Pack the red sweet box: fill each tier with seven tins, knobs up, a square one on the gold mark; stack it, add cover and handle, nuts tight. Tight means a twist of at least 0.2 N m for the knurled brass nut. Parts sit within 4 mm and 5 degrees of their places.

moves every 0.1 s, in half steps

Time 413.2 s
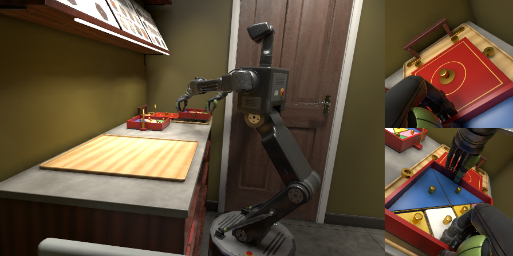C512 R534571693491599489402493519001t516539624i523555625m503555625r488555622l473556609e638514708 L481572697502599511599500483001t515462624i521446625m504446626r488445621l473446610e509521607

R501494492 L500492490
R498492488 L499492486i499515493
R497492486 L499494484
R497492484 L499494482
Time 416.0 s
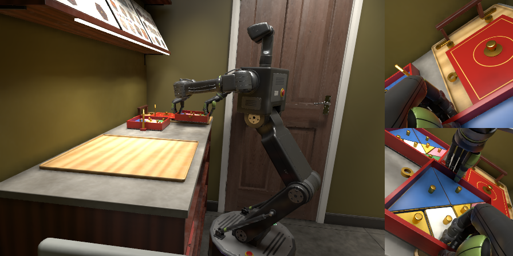C512 R529570662492599489402494518001t516538624i523554625m503555625r487555621l472556609e620518708 L476570664501599511599501485001t516462624i521446625m504446626r488445622l473446609e486524577

R496492468502500502500 L496494468e489498476
R497494470 L498496466e489500474
R497492470 L496492468
R497494470500500500500 L497494470
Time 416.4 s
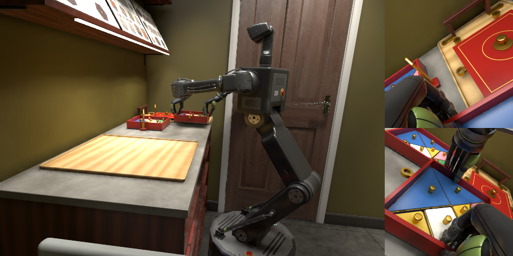C512 R528570656491599489402493517001t516538624i523554625m503555625r487555621l472556609e615519708 L475570658501599511599501485001t516462624i521446625m504446626r488445622l473446609e484523571

R497496470 L497494470
R497496472 L499494470
R497496472 L499494472
R497496474e477498494 L497496474
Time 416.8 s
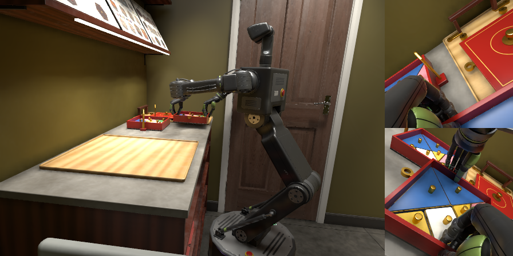C512 R527570650491599489402493517001t516538624i523554625m503555625r487555621l472556609e610520706 L474570652501599511599501485001t516462624i521446625m504446626r488445622l473446609e482524565

R497496474e477498494 L497496474
R497494474t503530485i497483492m501493496r501494497l501498500e477500494 L497494474500498500500
R499496474500500500500e476504492 L499496472
R497494472e474502493 L499492472
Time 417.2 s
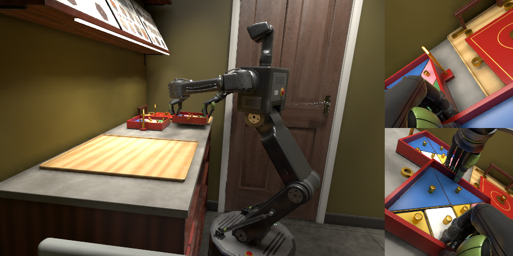C512 R526570644491599489402493517001t516538624i523554625m504555625r487555621l473555609e605520705 L473570646501599511599500485001t516462624i521446625m504446626r488445622l473446609e481523560

R497494472 L499494472
R497494472 L499494472
R497492472 L497494472500496500500
R497494472 L499496472t503470486m501510495l499504499
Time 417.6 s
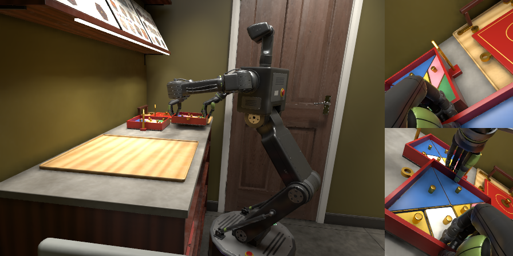C512 R525570639491599489402493517001t516538624i523554625m504555625r487555621l473555609e599521703 L472570640501599511599500486001t516462624i521446625m504446626r488445622l473446609e480523555

R497496472 L499496472
R497496472500500502500 L499494472
R497494472 L499494472
R498492476 L499494474t503469485m500509495l501505498
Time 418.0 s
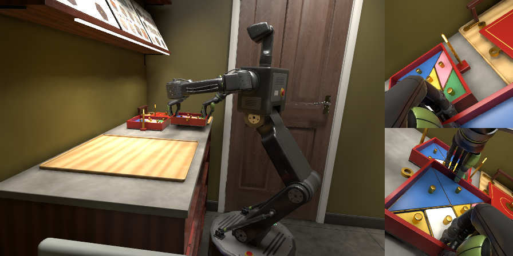C512 R524570633491599489402493516001t516538624i523554625m504555624r487555621l473555609e594523700 L471570634501599511599500486001t516462624i521446625m505446626r488445622l472447609e479523548

R498494478500500500500 L498494478
R498494480 L498494480
R498494480 L500494480
R499494482 L501494482
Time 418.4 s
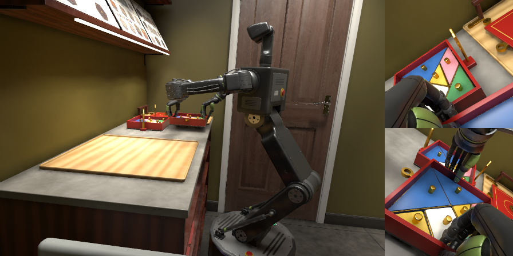C512 R523570628491599489401493516001t516538624i523554625m504555624r487555621l473555609e589523698 L470570630501599511599500486001t516462624i521446625m505446626r488445622l472447609e479523544

R501494486 L501494486
R500494490 L502494487
R501494492 L501494492e499492494
R501494494 L501494496
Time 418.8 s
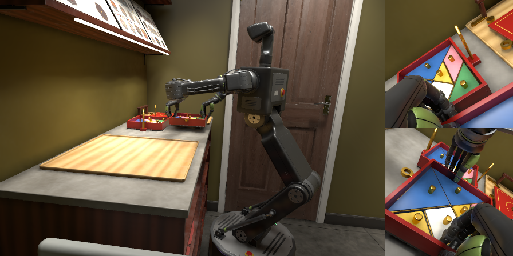C512 R523569626491599489401493516001t516538624i523554625m504555624r487555621l473555609e587524697 L470570627501599511599500486001t516462624i521446625m505446626r488445622l472447609e479523541

Rt503530486m501494497l501498499 L504492497
L504494497
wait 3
Rm500495498r501494497 L504494499
R504494497 L504492497
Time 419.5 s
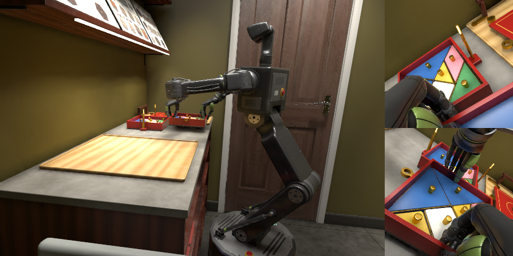C512 R523569625491599489401493516001t516538624i523554625m505555625r487555621l473555609e587524696 L469570626501599511599500486001t516462624i521446625m505446626r488445622l472447609e479522540

R501492494 L501490496
R501488492 L501488492
R499488492e489488496 L498486490500496500500i499513494l502505498
R498486490 L498486490
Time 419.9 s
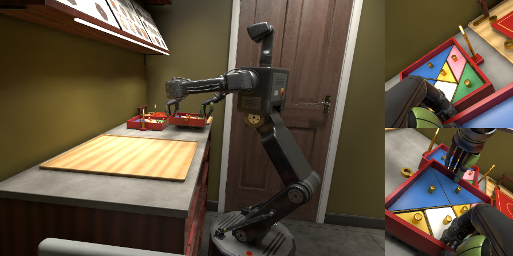C512 R522568624491599489401493516001t516538624i523554625m505555625r487555621l473555609e585523695 L469568625501599511599500487001t516462624i521446625m505446626r488445622l473447609e479522539

R498486488500500500500 L498486488
R498486488 L498484488
R498486488 L498484488
R498484488502500502500 L498484488
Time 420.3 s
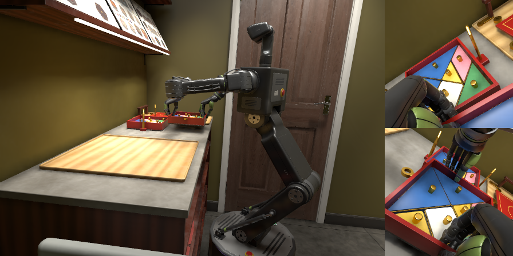C512 R521566621492599489401494515001t516538624i523554625m505555625r487555621l473555609e582521694 L468566622501599511599500487001t516463624i521447625m505446626r488445622l473447609e479521536

R496484489 L495486487
R494484489 L496486489502498502500
R494486491 L496486491
R495488493 L497488492
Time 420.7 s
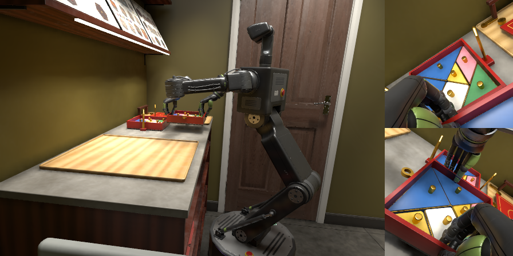C512 R519564619492599490401493515001t516538624i523554625m505555625r487555621l473555609e579520692 L466565620501599512599500487001t516462624i521446625m505446626r488445622l473447609e480520533

R495488493 L495488495
R491488496500500500500 L491488496500496500500
R487490496 L487488496
R485490497 L485488497
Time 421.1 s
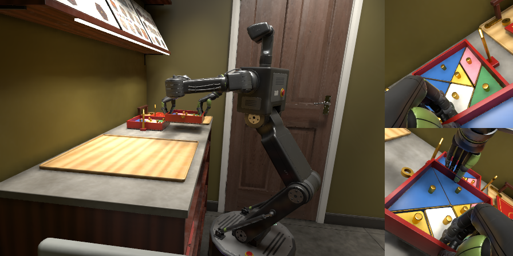C512 R517563618492599490401493515001t516538624i523554625m505555625r487555621l473555609e577519690 L464563619501599512599500488001t516463624i521447625m505446626r488445622l473447609e480519532

R483488497 L481488497
R479488498 L479490498
R477490498 L477490498
R478492500 L477492498
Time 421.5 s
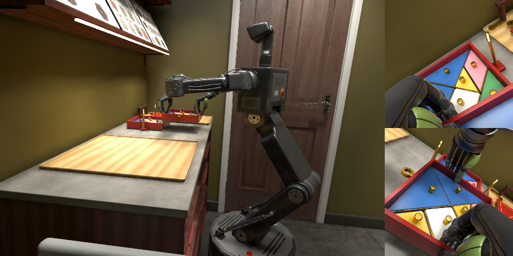C512 R512562617492599490401494515001t516538624i523554625m505555625r487555621l473555609e575519689 L458562618501599512599500488001t516463624i521447625m505446626r488445622l473447609e480519531

R478492500 L478492500
R478492502 L478492500
R478494502 L478492502e500494498
R478494502 L478494502e498494502
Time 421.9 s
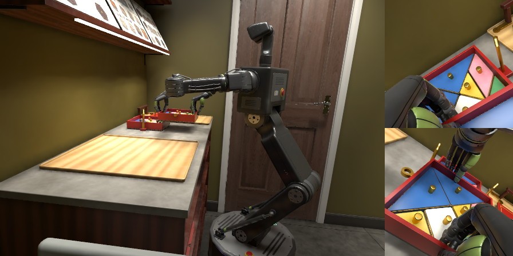C512 R506562618492599490401494514001t516538624i523554625m505555625r487555621l473555609e573518687 L453562618501599512599500488001t516463624i521447625m505446626r488445622l473447609e480518531

R478496504e490494492 L478494504i499512495e499496504
R478496504 L478496504
R476492504 L476490504502498502500
R476496502 L476494502
